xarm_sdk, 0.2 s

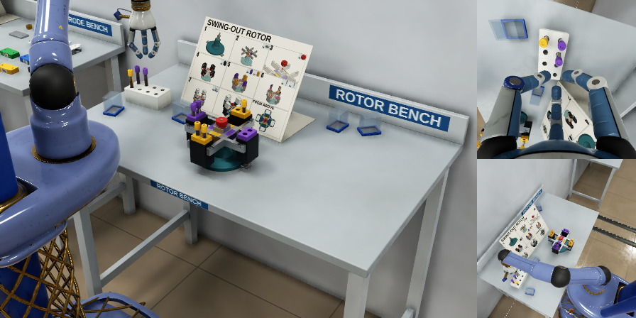R 581 192 172, 0 0 -100, 96 -29 0, 23, tips 0 -19 146, 17 10 147, -17 9 147. Base. Camera -783 -1144 943, 69 49 -53, 57 -82 -1
arm.set_servo_cartesian([580.7, 191.5, 171.6, -180.0, -0.2, 72.9])
arm.set_gripper_position(135)
arm.move_thumb(0.0, -19.3, 146.5)
arm.move_index(16.8, 10.0, 146.8)
arm.move_middle(-16.5, 9.5, 146.9)
base.move(0.0, 0.0, 0.0)

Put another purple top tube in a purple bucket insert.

arm.set_servo_cartesian([582.9, 202.6, 162.7, -180.0, -0.2, 73.3])
arm.set_gripper_position(134)
arm.move_thumb(0.0, -19.4, 146.5)
arm.move_index(16.1, 9.4, 146.7)
arm.move_middle(-15.9, 9.1, 146.9)
